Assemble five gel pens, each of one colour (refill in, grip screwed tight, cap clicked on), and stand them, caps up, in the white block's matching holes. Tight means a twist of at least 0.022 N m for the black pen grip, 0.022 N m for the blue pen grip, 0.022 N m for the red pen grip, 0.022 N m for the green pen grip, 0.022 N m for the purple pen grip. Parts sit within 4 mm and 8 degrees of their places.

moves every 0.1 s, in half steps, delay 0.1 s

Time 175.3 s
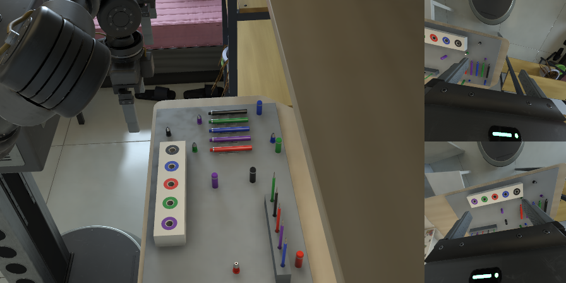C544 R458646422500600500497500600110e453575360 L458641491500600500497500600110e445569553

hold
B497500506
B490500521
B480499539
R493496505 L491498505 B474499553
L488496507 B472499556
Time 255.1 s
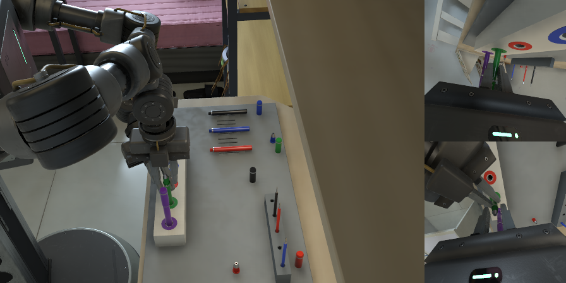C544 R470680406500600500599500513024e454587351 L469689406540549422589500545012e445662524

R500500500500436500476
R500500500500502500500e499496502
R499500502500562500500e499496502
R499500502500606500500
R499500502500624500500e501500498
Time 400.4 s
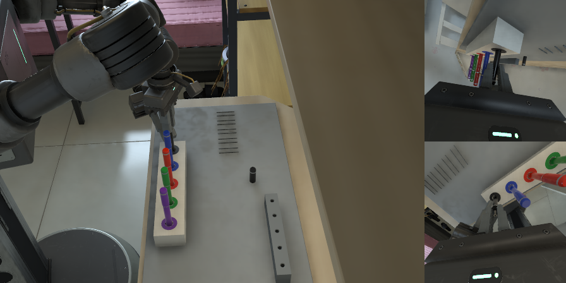C544 R468680447500600500458500409011e468588390 L468689447540548422589500545012e435662564

R499500502502632501500
R499500502500632500500
R499500502500632500500e504508497
R499500502502632501500
R499500502502630501500
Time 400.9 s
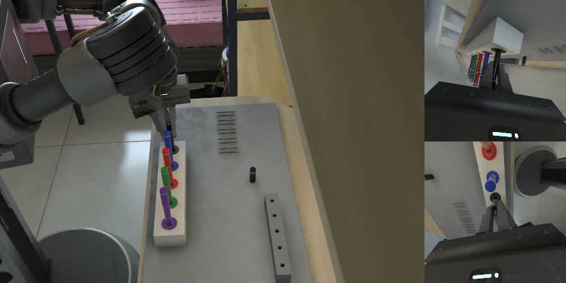C544 R468680447500600500400500497011e469590389 L468689447540548422589500545012e435662564

R500500500502626501500e504508497
R500500500500610500500
R499500502500586500500
R499500502500554500500
R499500502500526500500
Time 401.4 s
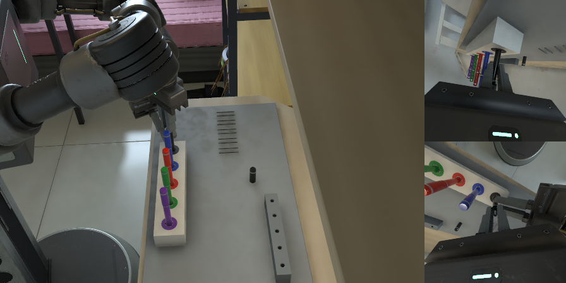C544 R468680447500600500436500577011e470592388 L468689447540548422589500545012e435662564

R500500500
hold
hold
R500500500502496501514
R500500500502486501513
R500500500500460500500
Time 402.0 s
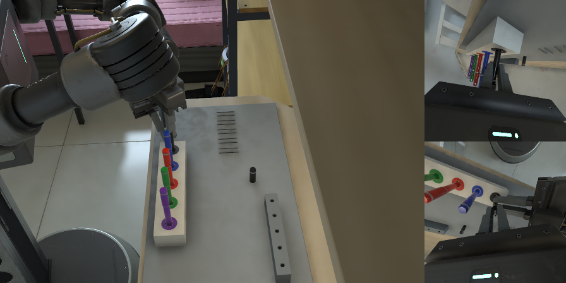C544 R468680447500600500441500581014e470593388 L468689447540548422589500545012e435662564

R500500500500430500500e496490504
R500500500501400498500
R500498500501382498500
R500500500500372500500
R500500500498370499500e495488506
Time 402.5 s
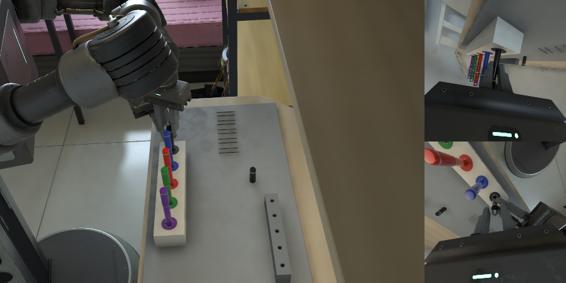C544 R468680447500600501405500531024e469591388 L468689447540549422589500545012e435662564

R500500500500370500500
R500498500501368498500
R498500499500368500500e495488502
R499500497500368500500
R500500500500368500500
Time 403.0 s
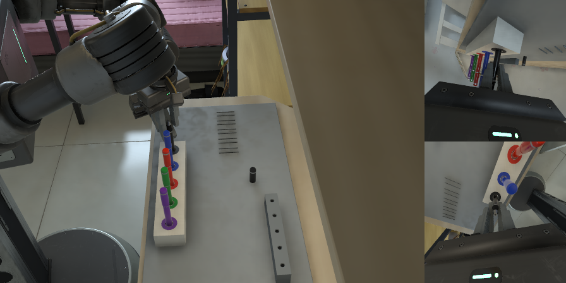C544 R468680447500600500430500429024e468589389 L468689447540549422589500545012e435662564

R500500500500368500500e494490504
R500500500501368498500
R500498500501368498500
R500498500500368500500e493488505
R500500500500368500500
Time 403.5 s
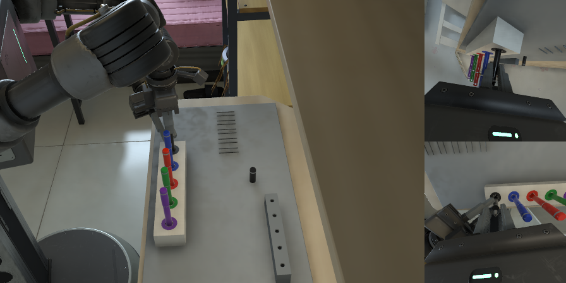C544 R468680447500600500532500405024e467587390 L468689447540549422589500545012e435662564

R500500500500368500500
R498500499500370500500e495490502
R498500499500370500500
R500500500500368500500
R500500500500366500500e492488503
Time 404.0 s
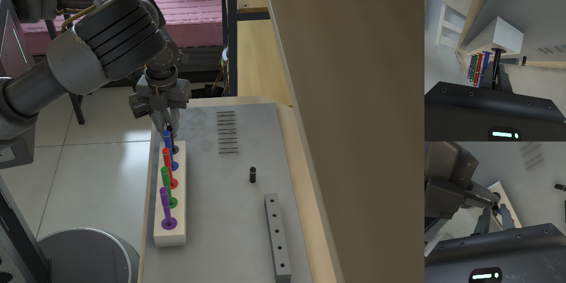C544 R468680447500600500599500486024e465584391 L468689447540549422589500545012e435662564

R500498500500374500500
R500498500500396500500
R500500500502432501476
R500500500500496500500
R501500498500556500500e501500498
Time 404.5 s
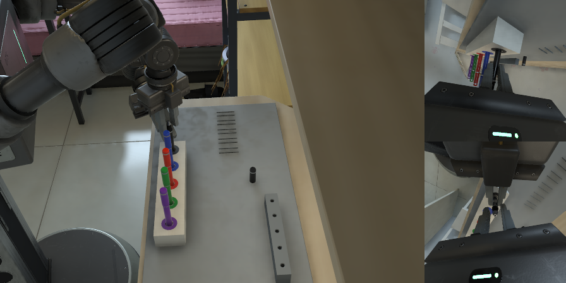C544 R468680447500600500570500571024e464582391 L468689447540549422589500545012e435662564

R500500500500602500500
R500500500500622500500
R500500500500630500500e505510498
R500500500500632500500
R500500500500630500500
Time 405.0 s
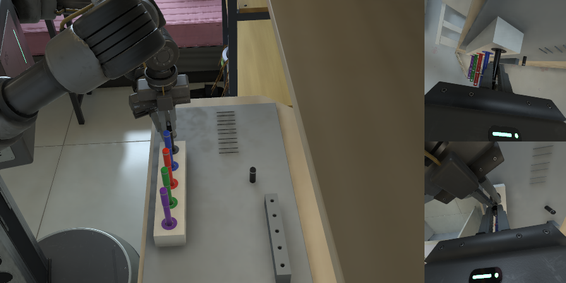C544 R468680447500600500600500502011e465584391 L468689447540549422589500545012e435662564

R498500499500632500500e505508498
R498500499500630500500
R498500499500630500500
R497500501500630500500e505510498
R499500502500630500500
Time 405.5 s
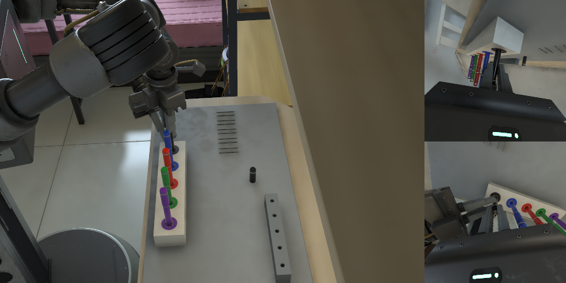C544 R468680447500600500547500412011e467586390 L468689447540549422589499545012e435662564

R499500502500632500500e504506497
R499500502502632501500
R499500502502632501500
R498500499502630501500e504508497
R500500500500632500500
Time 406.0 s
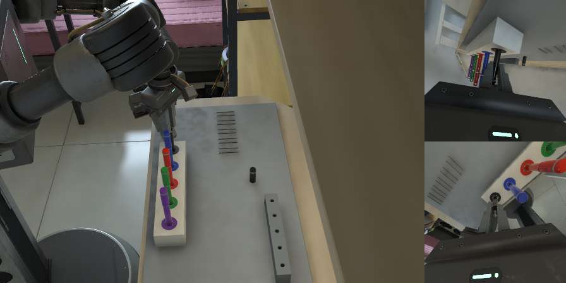C544 R468680447500600500442500419011e468589389 L468689447540548422589500545012e435662564

R499500502500632500500
R499500502500632500500e505510498
R499500502502630501500
R499500502502630501500
R500500500502624501500e504508497
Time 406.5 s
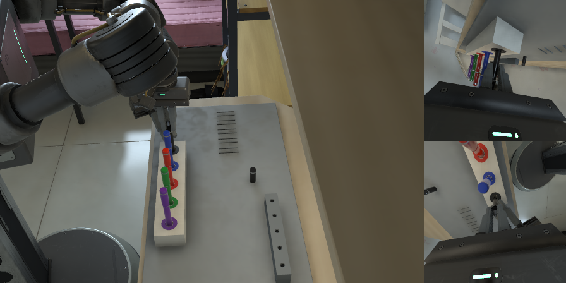C544 R468681447500600500401500515011e469591389 L468689447540548422589500545012e435662564

R500500500500594500500
R499500502500554500515
R499500502500490500513
R500500500500432500500
R500500500500394500500e496492500
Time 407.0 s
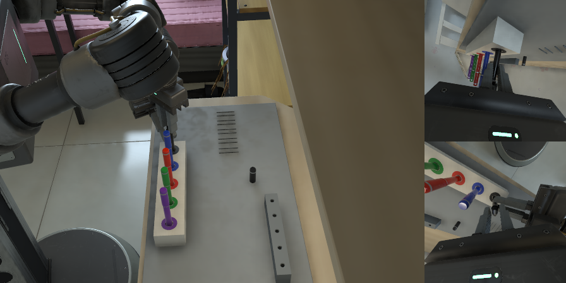C544 R468681447500600500428500569026e470592389 L468689447540548422589500545012e435662564

R500500500500376500500
R500500500500370500500
R500500500500368500500e496488500
R500500500500370500500
R498498499500368500500
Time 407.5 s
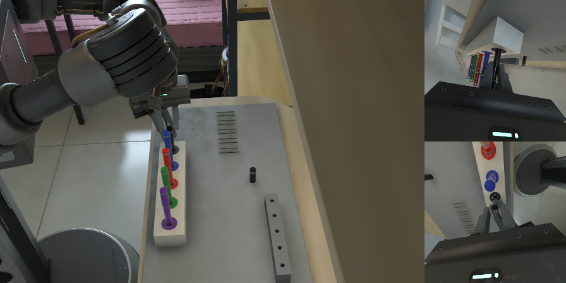C544 R468681447500600500403500476024e469590389 L468689447540549422589500545012e435662564

R499500497500370500500e494488499
R501500498500368500500
R500500500501368498500
R500500500500368500500e495490502
R500500500500370500500
